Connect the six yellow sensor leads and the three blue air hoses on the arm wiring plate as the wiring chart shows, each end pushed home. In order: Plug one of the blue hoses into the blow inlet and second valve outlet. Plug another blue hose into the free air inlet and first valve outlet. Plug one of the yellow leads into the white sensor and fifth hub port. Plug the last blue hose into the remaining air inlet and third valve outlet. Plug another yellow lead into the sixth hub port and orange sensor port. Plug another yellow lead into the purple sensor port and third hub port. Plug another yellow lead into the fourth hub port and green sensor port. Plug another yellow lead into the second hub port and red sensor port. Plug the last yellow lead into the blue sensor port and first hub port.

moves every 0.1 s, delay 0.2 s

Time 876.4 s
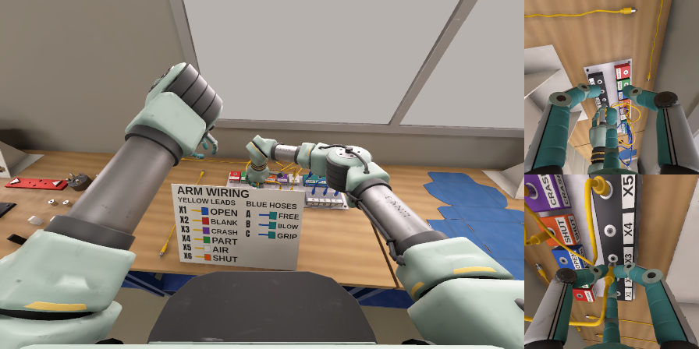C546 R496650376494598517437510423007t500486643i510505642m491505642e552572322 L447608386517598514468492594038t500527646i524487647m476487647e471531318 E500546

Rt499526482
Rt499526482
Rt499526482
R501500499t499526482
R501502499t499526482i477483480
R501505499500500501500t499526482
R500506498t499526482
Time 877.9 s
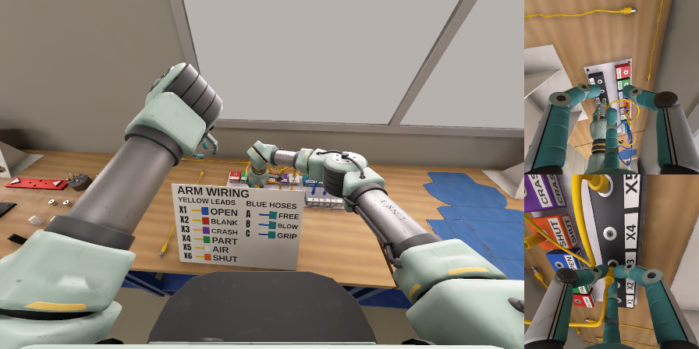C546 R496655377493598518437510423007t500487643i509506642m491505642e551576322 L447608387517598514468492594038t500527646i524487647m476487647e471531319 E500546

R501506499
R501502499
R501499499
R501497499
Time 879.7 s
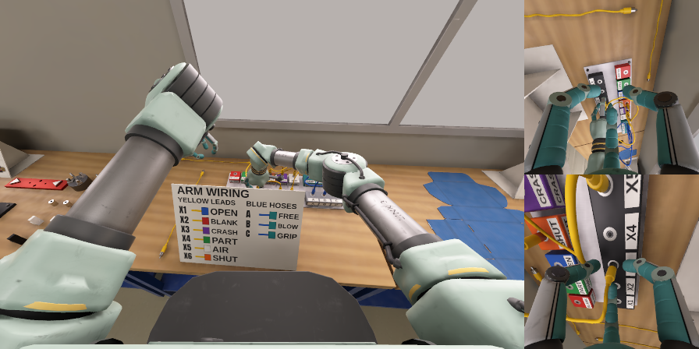C546 R496655376493598518437509423038t500473647i523514647m476514647e551576321 L447608386517598514468492594038t500527646i524487647m476487647e471531318 E500546

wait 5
R501496499
R501492499
R501485498
R501477498
R502472496
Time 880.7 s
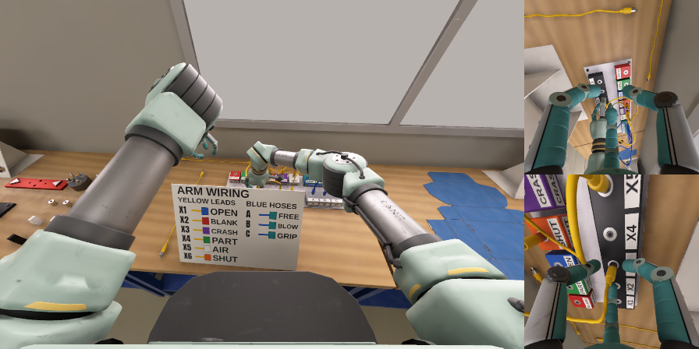C546 R496654377493598518437509423038t500473647i523513647m477514647e552575321 L447608386517598514468492594038t500527646i524487647m476487647e471531318 E500546

R505470492
R509472487
R514475482
R516476481
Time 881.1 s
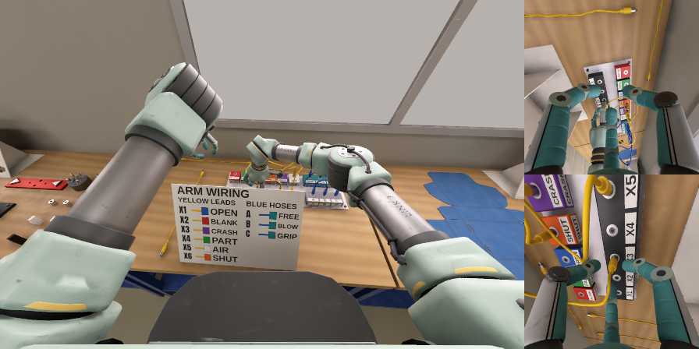C546 R497646376493598518437510423038t500473647i523513647m477514647e556569323 L447608386517598514468492594038t500527646i524487647m476487647e471531318 E500546

R514474483
R510474487
R505476492
R502482495
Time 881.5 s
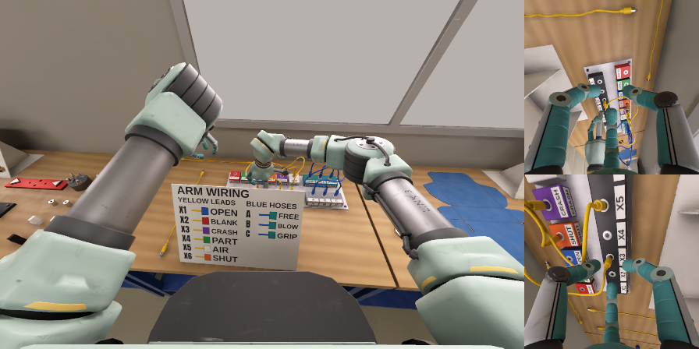C546 R501639371493598518437510423038t500473647i523513647m477514647e564563323 L447608386517598514468492594038t500527646i524487647m476487647e471531318 E500546

hold
hold
hold
hold
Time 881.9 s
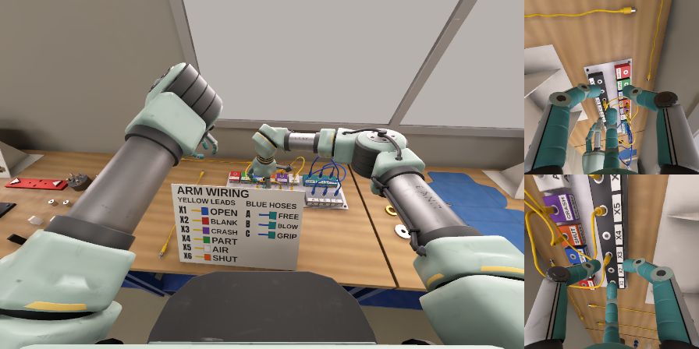C546 R502634370493598518437510423038t500473647i523513647m477514647e565561323 L447608386517598514468492594038t500527646i524487647m476487647e471531319 E500546

hold
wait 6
R500493499 L500496498
R500486499 L500493498
R500474499 L500488498
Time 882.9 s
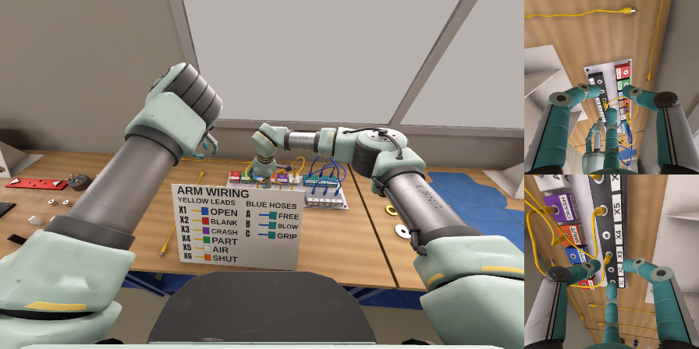C546 R502633370493598518437510423038t500473647i523513647m477514647e565561323 L447608386517598514468492594038t500527646i524487647m476487647e471531318 E500546

R500463498 L500483498
R500451498 L500478498
R500443498 L500474498
R500442498 L500474498
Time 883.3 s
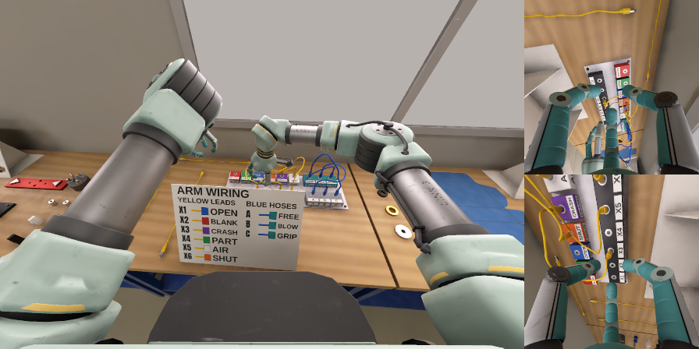C546 R502624370493598518437510423038t500473647i523513647m477514647e566554323 L447604386517598514468492594038t500527646i524487647m476487647e471529318 E500546

R500446499 L501476498
R500457498 L501481498
R500469499 L500486498
R500482498 L500491499
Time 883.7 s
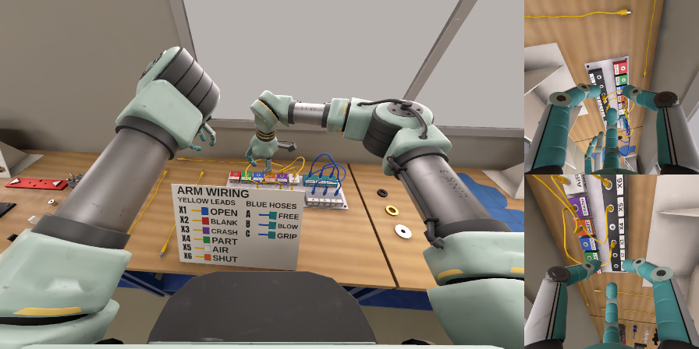C546 R502607370493598518437510423038t500473647i523513647m477514647e567544323 L447597386517598514468492594038t500527646i524487647m476487647e471525317 E500546

R500490499
hold
L500498498
hold
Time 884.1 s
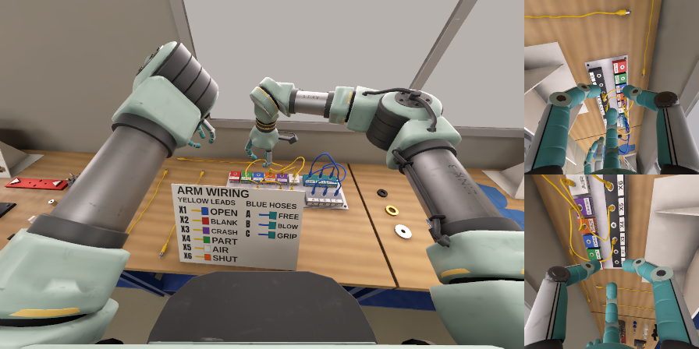C546 R502603370493598518437510423038t500473647i523513647m477514647e566541323 L447595386517598514468492594038t500527646i524487647m476487647e471524317 E500546

hold
R507499496t500503499i496498499m503498499 L501499497t500504500i503498500m498498500
R514499494t500512495i485492493m514492494 L501499497
R528499490499502500500t500503499i496498499m504498499 L502499495500501499500
R541499486499503499500t500510496i487492494m513492494 L502498494500502498500
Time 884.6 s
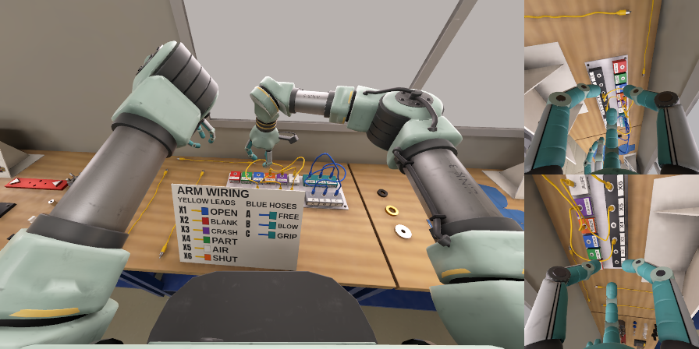C546 R503603369493598518437510423028t500477645i518511645m481512645e568541323 L447595386517598514468492594043t500530646i525486647m475485647e471524316 E500546

R555498482499504498500t500495502i505503503m495502503 L503498493501503498500
R564498478499504498500t500496502i506503503 L503498492501503498500
R570498476499504498500t500494503i509505504 L503499492501503498500
R572499475499504498500m496502502 L503498491501503497500
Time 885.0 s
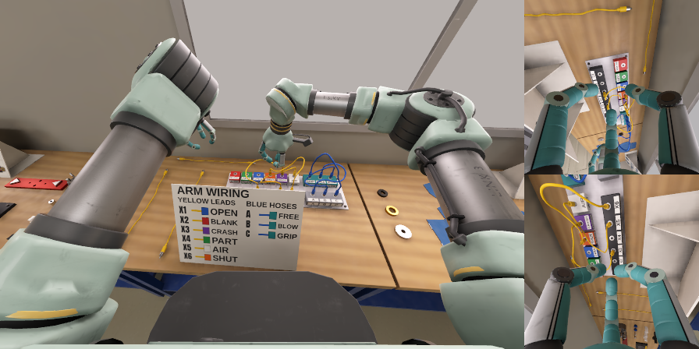C546 R520603364496598517434510426026t500478646i517510646m482510646e582540319 L448595385520597514470493595045t500531646i526485647m474485647e471523316 E500546

R573499475498505497500 L503498491500503497500
R572499475498505497500 L502499491500503497500
R572499475498505497500 L502499492500503497500
R572499475499505497500 L501499492501503497500
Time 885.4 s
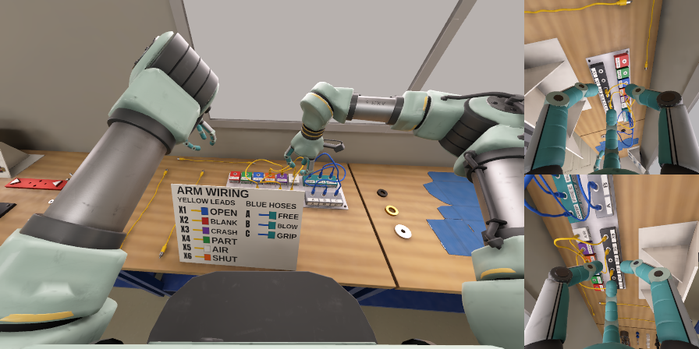C546 R543603357499599516431511429031t500476646i520512646m480511647e601539311 L449595383523596513473493596045t500531646i526485647m474485647e471521315 E500546

R572499475499505497500 L502499492501503497500
R572499475499505497500 L502499491501503497500
R572499475499505497500 L502499491501503497500
R572499475499505497500 L502499492
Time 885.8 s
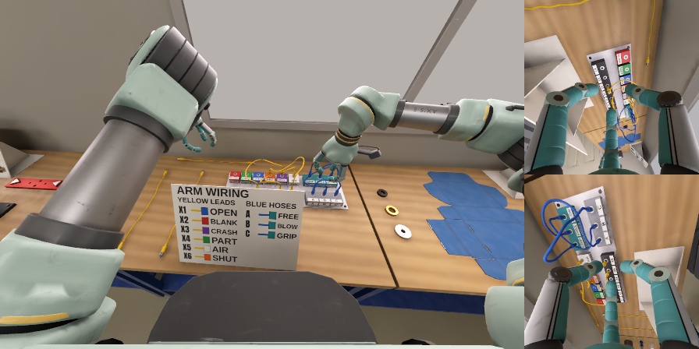C546 R563603351502599515428512432031t500476646i520512647m480511647e618539299 L450595381526596513476493597045t500531646i526485647m474485647e471520315 E500546

R572499476499505497500 L501499492501503497500
R571499476499505497500 L501499492
R571499476499505497500 L501499492501503497500
R571499475499505497500 L502499491501503497500
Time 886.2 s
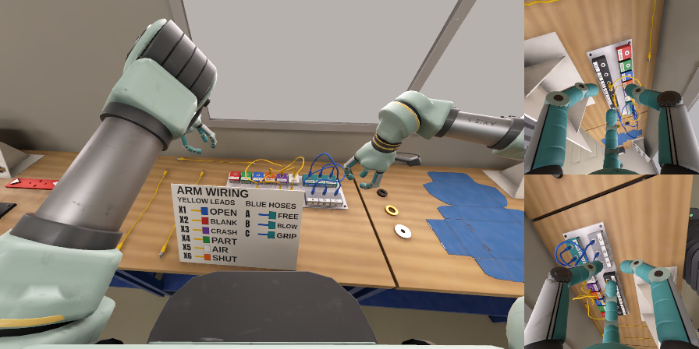C546 R588604343506599514424513436031t500476646i520512647m480511647e631540284 L450595379529595513478493597045t500531646i526485647m474485647e471518314 E500546

R572499475499505497500 L502499491501503497500
R572498475499505496500 L501499491501503497500
R572498475500505496500 L501499492501503497500
R571498475500505496500 L501499492501503497500
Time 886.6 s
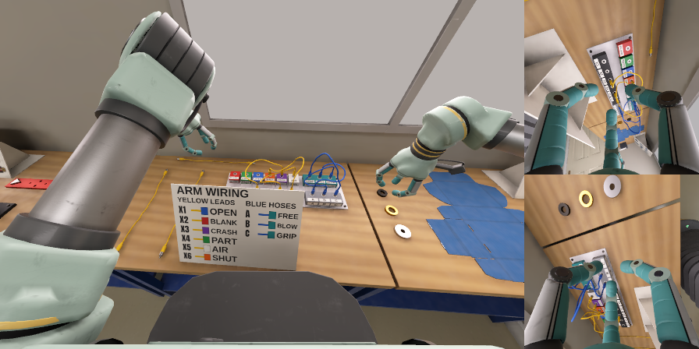C546 R608604337509599513422515440031t500476646i520512647m480511647e640543268 L451595377532594513481492598045t500531646i526485647m474485647e471517314 E500546

R571499475500505497500 L502499492501503497500
R571499475499505497500 L502499492501503497500
R572499475500505497500 L502499492501503497500
R571499476500505497500 L502499492501503497500
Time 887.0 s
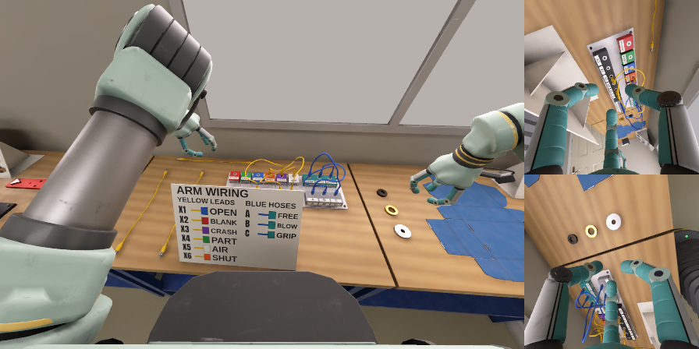C546 R634604329513598512419517444031t500476646i520512647m480511647e644547254 L452595375536592513484492598045t500531646i526485647m474485647e470515314 E500546

R566499477500504497500 L501499492
R558498479500504497500 L501499493501502498500
R545498483 L500499494
R532498488500502498500 L500499496500502499500
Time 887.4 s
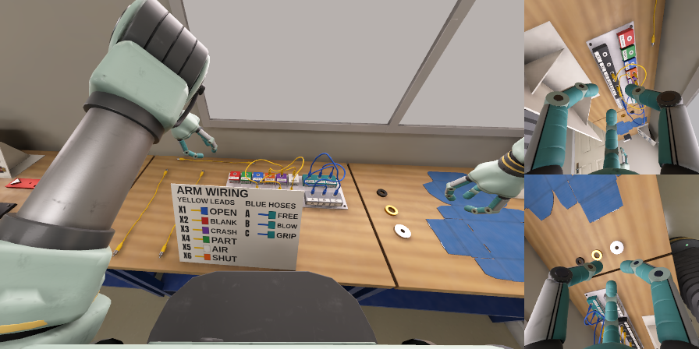C546 R652604323515598512417519448031t500477646i520512647m480511647e646550245 L453595373538592513486491599045t500531646i526485647m474485647e470514313 E500546

R518498493 L499499497500501499500
R508498496
hold
hold
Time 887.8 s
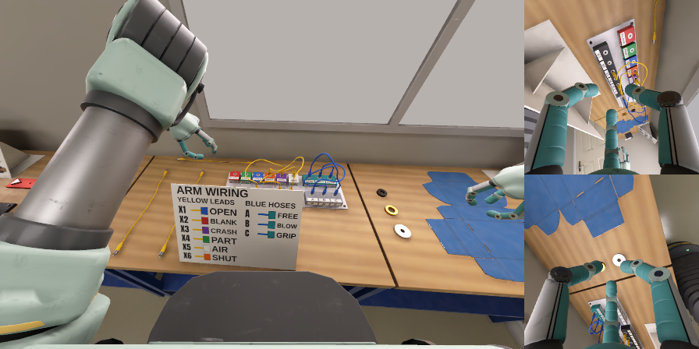C546 R661604320517598511416520449031t500477646i520512647m480511647e646551243 L453595372539591513488491599045t500531646i526485647m474485647e469514313 E500546

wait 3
R498498499
R497498499 L498499499
hold
hold
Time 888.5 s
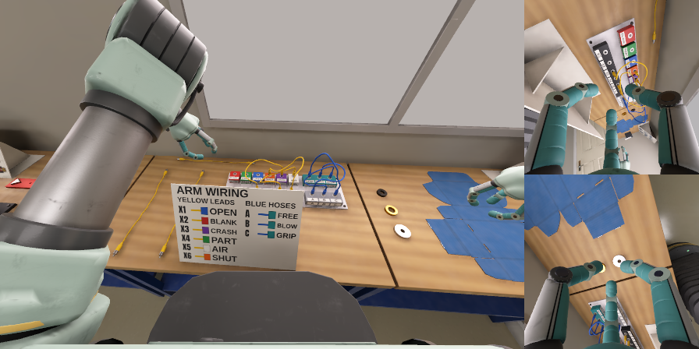C546 R661604320517598511416520449031t500477646i520512647m480511647e646551243 L453595372539591513488491599045t500531646i526485647m474485647e469514313 E500546

hold
hold
B500501504
B501505517
B502511535
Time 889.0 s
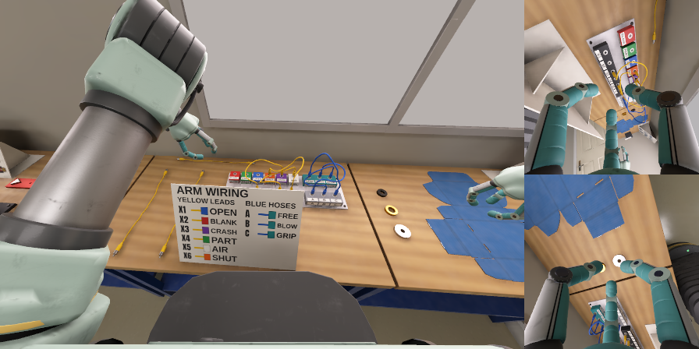C546 R661604320517598511416521449031t500477646i520512647m480511647e646551243 L453595372539591513488491599045t500531646i526485647m474485647e469514313 E500546

B503516551
B503519562
B503520566
B503519563
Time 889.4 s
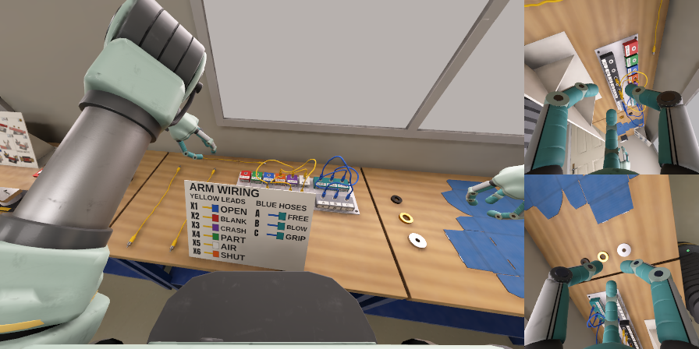C546 R659604321517598511416520449031t500477646i520512647m480511647e643551247 L452595372539591513488491599045t500531646i526485647m474485647e463514313 E500546

R502499496500501500500 B503517553
B502512539
B501506521
B501503513
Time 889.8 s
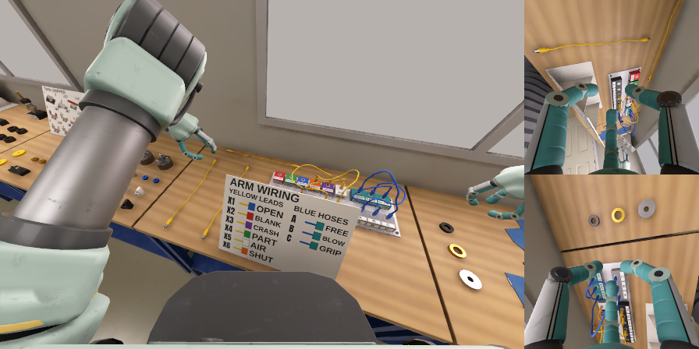C546 R661603320518598511416521449031t500477646i520512647m480511647e647551243 L454596372540591513487492599045t500531646i526485647m474485647e470513312 E500546

B503505520
B506510537
R494496502 B508514553
B509517563
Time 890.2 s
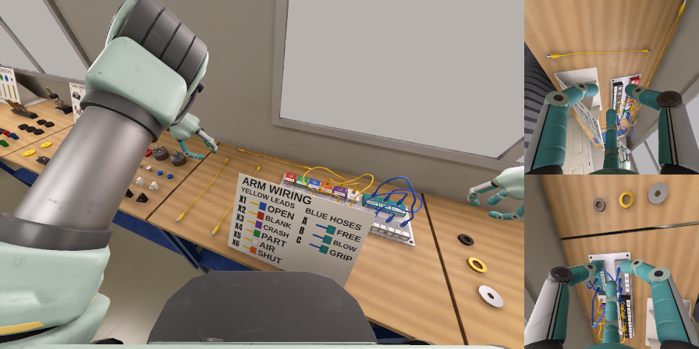C546 R660605320517598511416520450031t500477646i520512647m480511647e644551247 L453595372539591513488491599045t500531646i526485647m474485647e465514314 E500546

B509519566
B509518562
B507514551
B505509535
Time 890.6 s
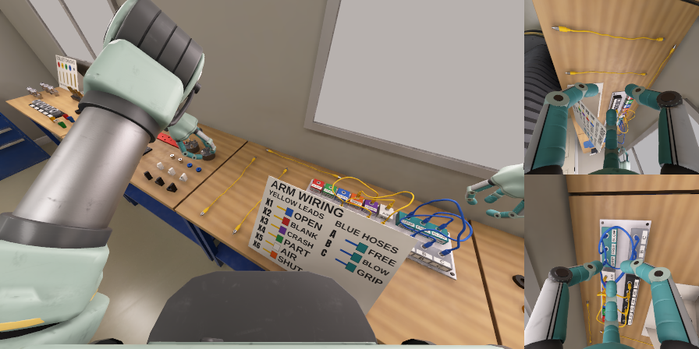C546 R660603320518598510416521449031t500477646i520512647m480511647e648551242 L453596372540591512487492599045t500531646i526485647m474485647e470514312 E500546

B502504518
B502502513
B505505524
B509509542
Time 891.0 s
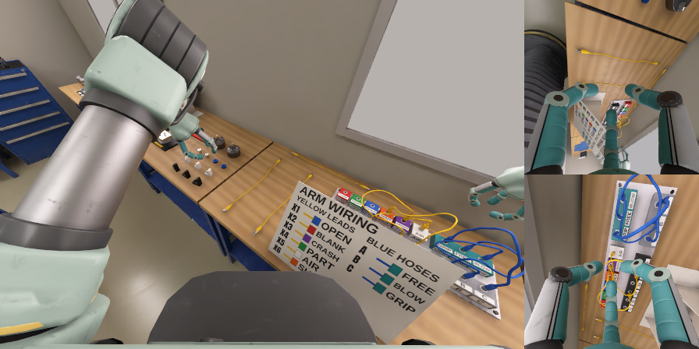C546 R661604320517598511416521450031t500477646i520512647m480511647e647551243 L454595372539591513488491599045t500531646i526485647m474485647e470513313 E500546

B512513556
B514515564
B515515565
B513513559
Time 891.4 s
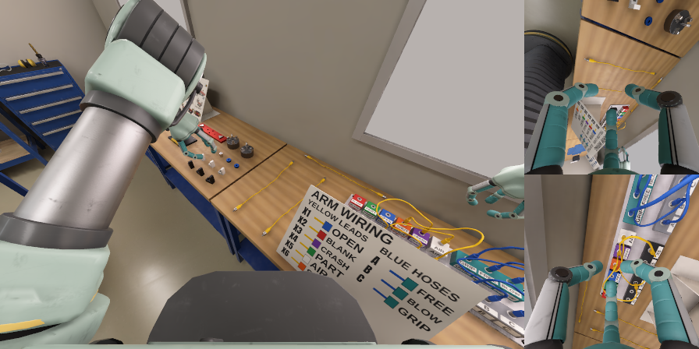C546 R659604321517598511416520450031t500477646i520512647m480511647e643551249 L452595373539591513488491599045t500531646i526485647m474485647e463514315 E500546

B510510547
B506506530
hold
hold
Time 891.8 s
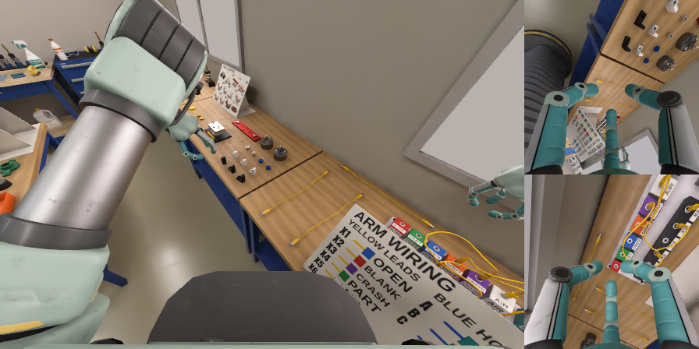C546 R661603319518598510416521450031t500477646i520512647m480511647e648551242 L454596371540591513487492599045t500531646i526485647m474485647e471513311 E500546

hold
hold
hold
hold
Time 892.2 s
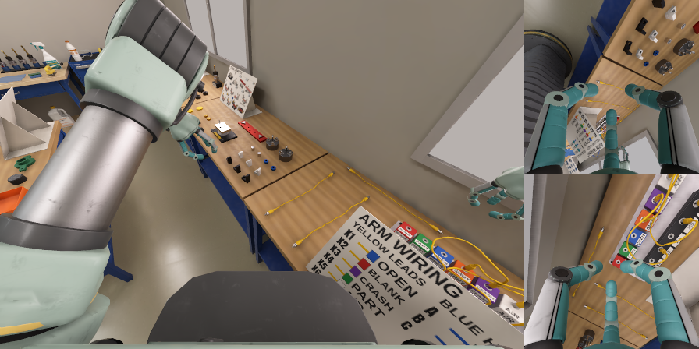C546 R661604320517598511416520450031t500477646i520512647m480511647e646551244 L453595372539591513488491599045t500531646i526485647m474485647e469514314 E500546

hold
hold
hold
hold
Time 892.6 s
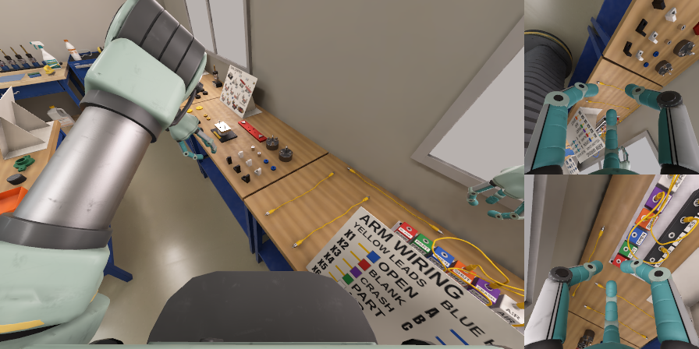C546 R661604320518598511416521450031t500477646i520512647m480511647e647551242 L453595372539591513487492599045t500531646i526485647m474485647e470514313 E500546

hold
hold
hold
R500505500 L498504499
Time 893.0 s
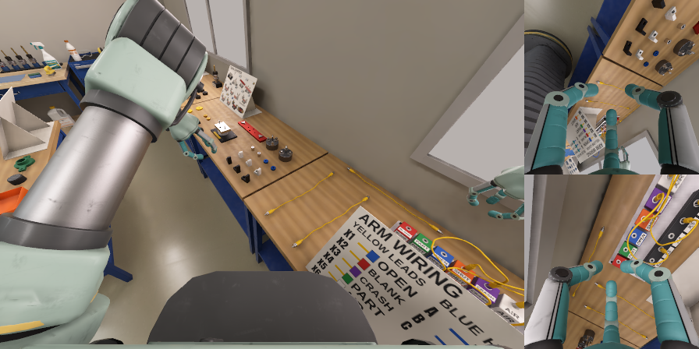C546 R661604320517598511416520450031t500477646i520512647m480511647e646551243 L453595372539591513488491599045t500531646i526485647m474485647e469514313 E500546

R504514502 L499511499
R509530505 L500523499
R513544509 L500534499
R517558512 L500543500
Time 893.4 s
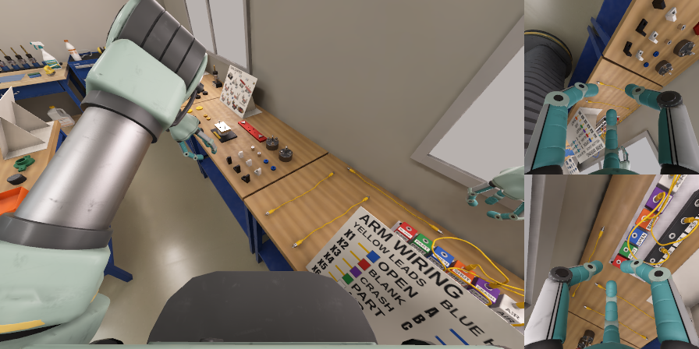C546 R661606321517598511416520450031t500477646i520512647m480511647e647551244 L453597372539591513487491599045t500531646i526485647m474485647e469515314 E500546

R519566513 L499549501
R520569514 L499552501
R521570514501500499500 L499553501
R520568514 L499551500
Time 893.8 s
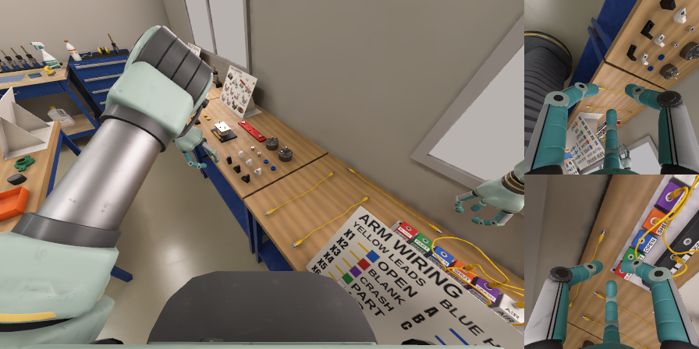C546 R667624325517598510416520449031t500477646i520512647m480511647e645553251 L453610373539591513488492599045t500531646i526485647m474485647e469524318 E500546

R519563512 L499547499
R515551510 L499537499
R511537507 L499527499
R505521504 L499516499
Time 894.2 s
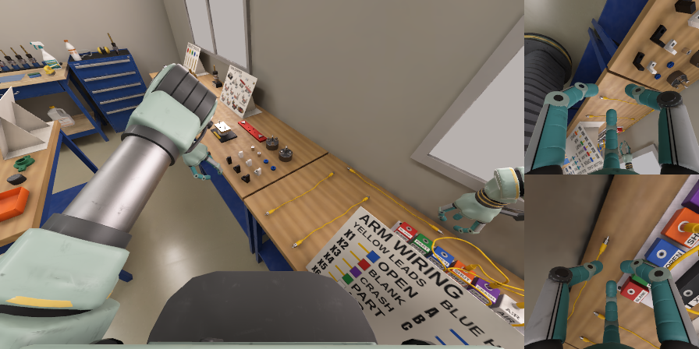C546 R673646329517598510416520449031t500477646i520512647m480511647e642559263 L453626373539591513488492599045t500531646i526485647m474485647e468535320 E500546

hold
hold
hold
R499498498
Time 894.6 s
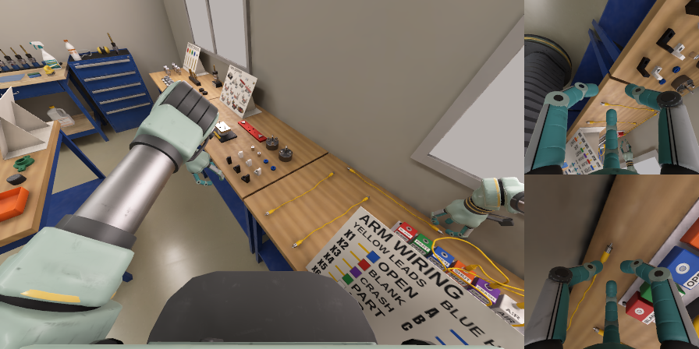C546 R675654331518598511416521450031t500477646i520512647m480511647e640562266 L453632373539591513488491599045t500531646i526485647m474485647e467538321 E500546

hold
R499499499
R501501500
R503506501500499500500
R506513502
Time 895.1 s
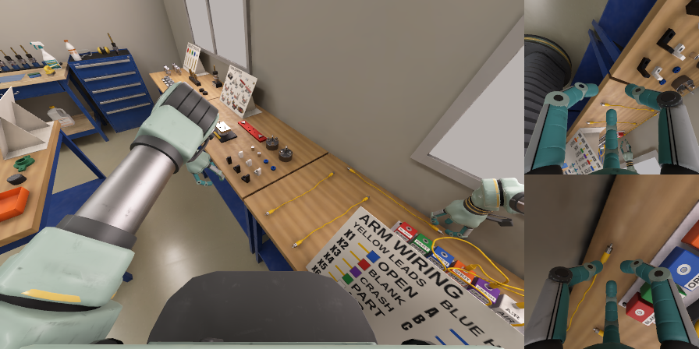C546 R676654331518598511416521450031t500477646i520512647m480511647e640563266 L453632373539591513488491599045t500531646i526485647m474485647e467538321 E500546

R509520503500498499500
R510524504500498499500
R509525504500498499500
R506522502
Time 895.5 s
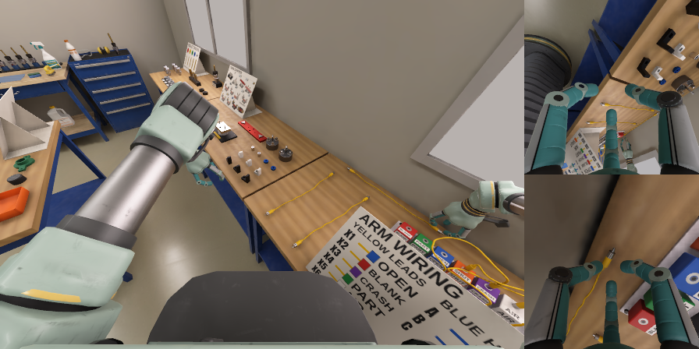C546 R679661333518598511417521448031t500477646i520512647m480511647e637567271 L453632373539591513487491599045t500531646i526485647m474485647e467538321 E500546

R502518500
R500511499
R499506498
hold
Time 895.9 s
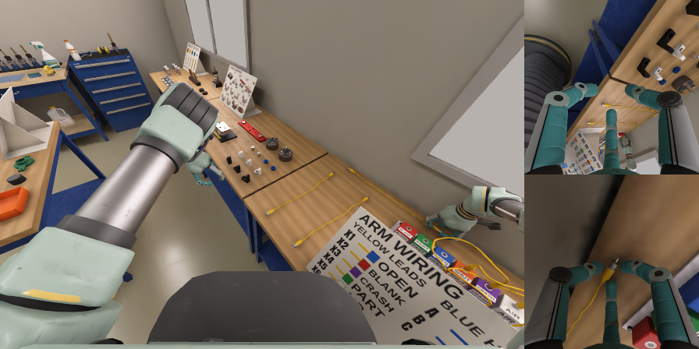C546 R680666333518598511418521447031t500477646i520512647m480511647e634574275 L453632373539591513487491599045t500531646i526485647m474485647e467538321 E500546

R498500498
Rm500501500
Rt500504500i497498500m504499500
Rt500505500i496498500m504498500
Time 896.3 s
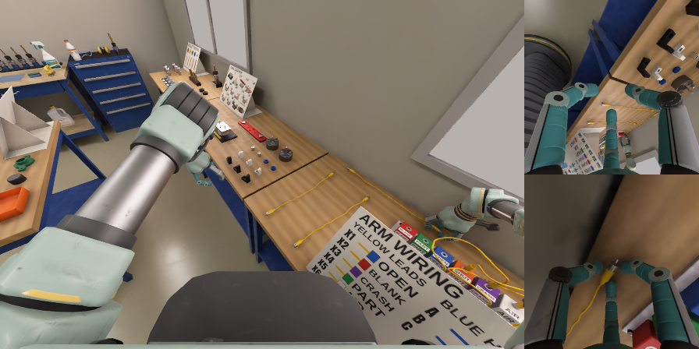C546 R681667333518598511418521447030t500477646i520511646m480511646e633575276 L454632373539591513487491599045t500531646i526485647m474485647e468538321 E500546

Rm504498500
Rt500503499i496498499m504498499
Rt500510496i487493494m513493494
Rt500515493i482490490m518490490
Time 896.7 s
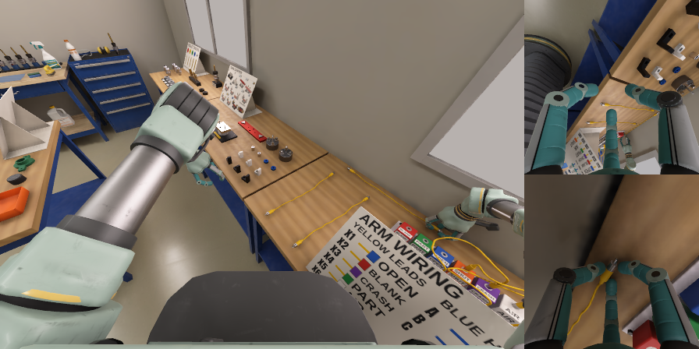C546 R681667333518598511418521447021t500481646i516509646m484509646e633575276 L454632373539591513488491599045t500531646i526485647m474485647e468538321 E500546

Rt500512494i486492492m514492492
R498498498t500511495i492493495m508493495
Rt500506498i499496499m501496499
Rt500503499i503498501m497498501
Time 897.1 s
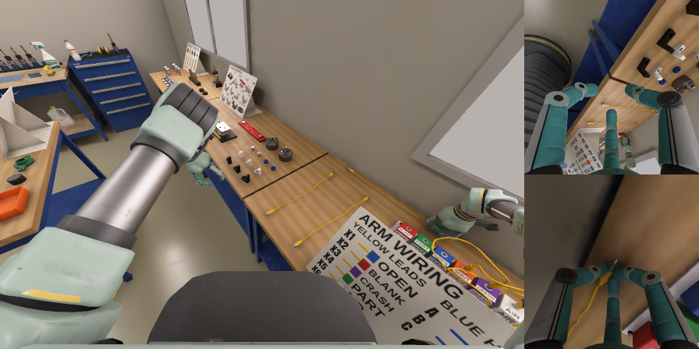C546 R680667333518598511418521447008t500484645i507508643m494508643e633575276 L453632373539591513488491599045t500531646i526485647m474485647e467538321 E500546

hold
R498499498
hold
hold
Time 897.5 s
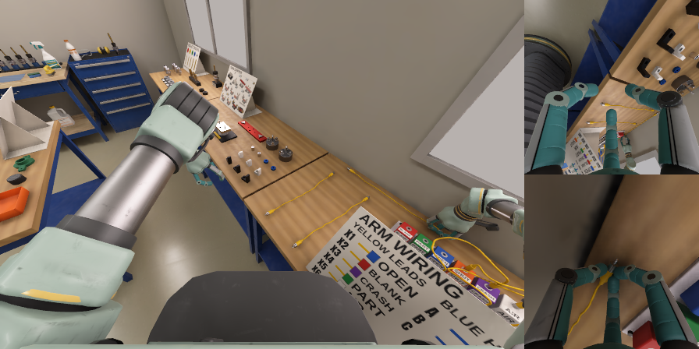C546 R681667333518598511418521447009t500484645i508508643m492508643e633575276 L453632373539591513487491599045t500531646i526485647m474485647e468538321 E500546

R497498498t500504498i500497499m500497499
R496497497500499501500
R494496495499499502500t500507497i497495498m502495498
R491495493498500504500
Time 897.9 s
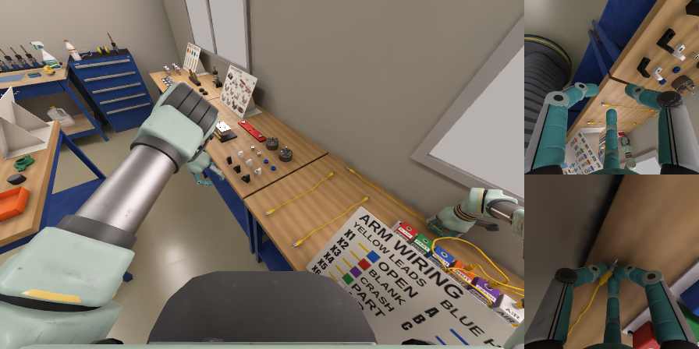C546 R680667333518598511418521447009t500484645i508508643m492508643e633575276 L453632373539591513487491599045t500531646i526485647m474485647e468538321 E500546

R486495491496500506500
R483495489495500508500t500505498i500497499m501497499
R480496487494500509500t500504499i501497500m499497500
R479497487494500510500
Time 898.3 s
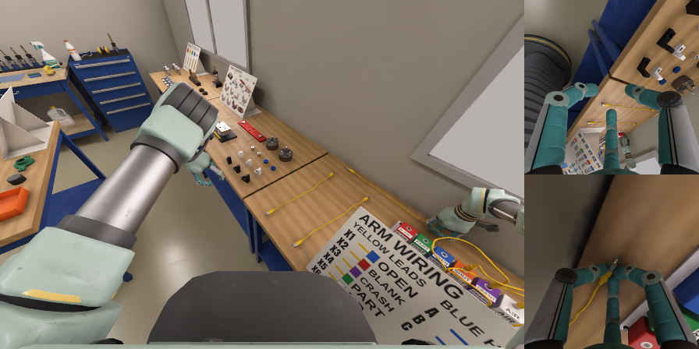C546 R677667331512599508417515446009t500484645i508508643m492508643e634574275 L453632373539591513488491599045t500531646i526485647m474485647e467538321 E500546

R481497487495500509500
R484497489495500507500
R488497492497500505500t500501499i504499500m497499500
R492498494498500503500t500495500i509503502m491503502
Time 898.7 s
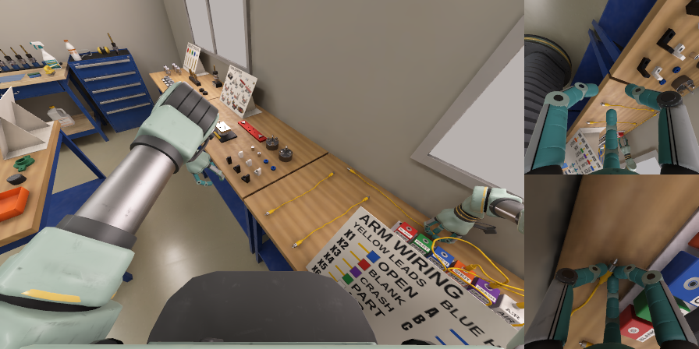C546 R672667328503600502416504446010t500484646i508508644m492507644e634573275 L453632373539591513487491599045t500531646i526485647m474485647e467538321 E500546

Rt500491501i512505503m488505503
Rt500491501i510505502m490505502
hold
hold
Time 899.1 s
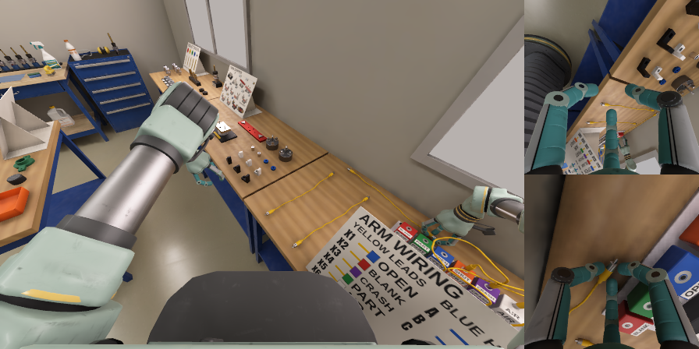C546 R670667327500600500416500446029t500476646i519511646m481511646e634573275 L453632373539591513488491599045t500531646i526485647m474485647e467538321 E500546

hold
R498499498
R498500498t500501500
R498502498t500504500i497498500m503498500
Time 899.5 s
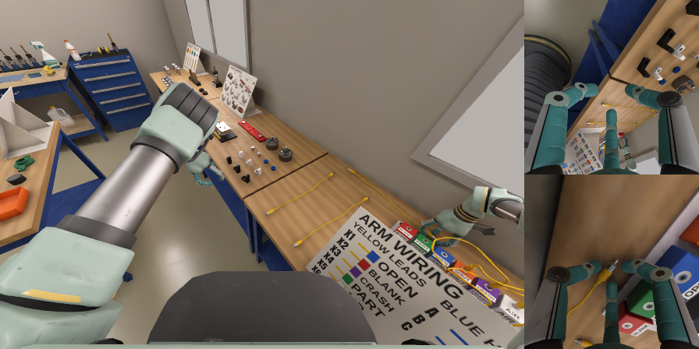C546 R670667326500600500416500446034t500474646i522513646m479512646e634573275 L453632373539591513488491599045t500531646i526485647m474485647e467538321 E500546

R498502499i496498500m504498500
R498501499t500504500i496498500m504498500
Rt500504500i496498500m504498500
R498501499t500504500i496498500m504498500
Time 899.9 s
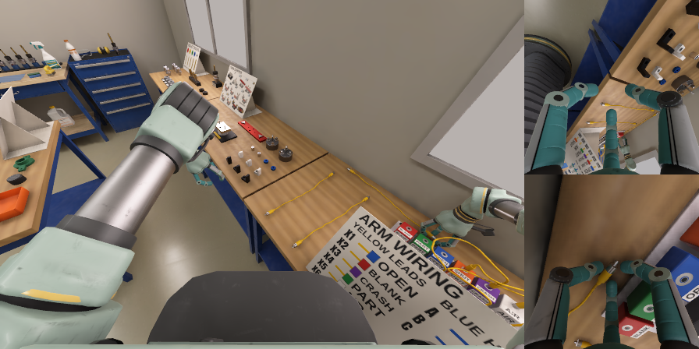C546 R670668327500600500416500446027t500478646i519511646m482511646e634574276 L453632373539591513487491599045t500531646i526485647m474485647e468538321 E500546

Rt500504500i496498500m504498500
Rt500504500i496497500m504498500
Rt500500501i501500500m504498500
Rt500499500m504497500
